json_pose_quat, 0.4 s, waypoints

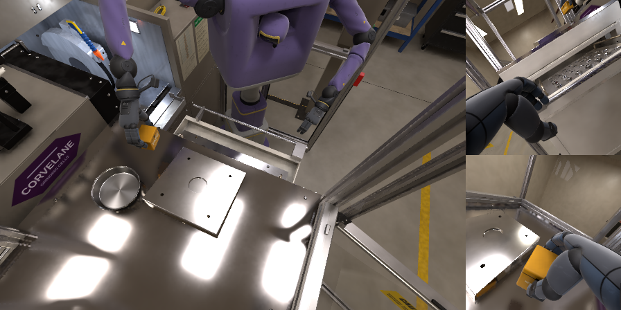R 436 -589 1407, 27 18 -94, 83 -54 14, 54, tips 16 6 106, 26 76 106, 7 76 106. L 423 74 1117, 11 -42 -90, -64 67 -39, 36, tips 17 -15 106, 26 -66 107, 7 -66 107. Camera 890 -497 2013, -43 20 -88, 36 93 4
{"right": {"position": [0.436, -0.589, 1.407], "rotation": [0.014, -0.862, -0.480, -0.166], "gripper": 0.054, "thumb": [0.016, 0.006, 0.106], "index": [0.026, 0.076, 0.106], "middle": [0.007, 0.076, 0.106]}, "left": {"position": [0.423, 0.074, 1.117], "rotation": [0.024, 0.344, -0.912, 0.221], "gripper": 0.036, "thumb": [0.017, -0.015, 0.106], "index": [0.026, -0.066, 0.107], "middle": [0.007, -0.066, 0.107]}}

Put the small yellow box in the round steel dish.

{"right": {"position": [0.520, -0.729, 1.433], "rotation": [-0.011, -0.911, -0.376, -0.166], "gripper": 0.039, "thumb": [0.021, 0.043, 0.097], "index": [0.026, 0.050, 0.101], "middle": [0.007, 0.061, 0.105]}, "left": {"position": [0.439, 0.079, 1.127], "rotation": [0.040, 0.334, -0.911, 0.237], "index": [0.026, -0.065, 0.106]}}
